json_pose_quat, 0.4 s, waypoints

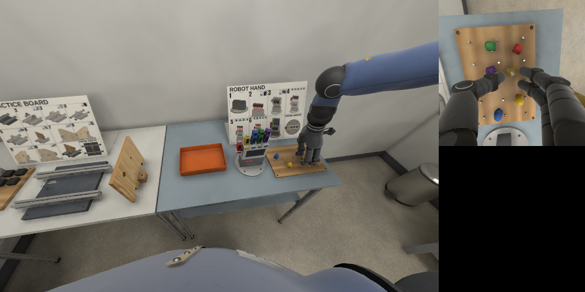R 587 -354 56, -2 -17 -99, -99 -10 4, 25, tips 0 -24 176, 15 23 178, -15 23 178. Base. Camera 133 2 612, 66 6 -75, 9 -100 0
{"arm": {"position": [0.587, -0.354, 0.056], "rotation": [0.069, 0.742, -0.666, 0.049], "gripper": 0.025, "thumb": [0.000, -0.024, 0.176], "index": [0.015, 0.023, 0.178], "middle": [-0.015, 0.023, 0.178]}, "base": [0.000, 0.000, 0.000]}

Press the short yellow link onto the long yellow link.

{"arm": {"position": [0.587, -0.354, 0.039], "rotation": [0.068, 0.741, -0.666, 0.050], "middle": [-0.015, 0.024, 0.177]}}
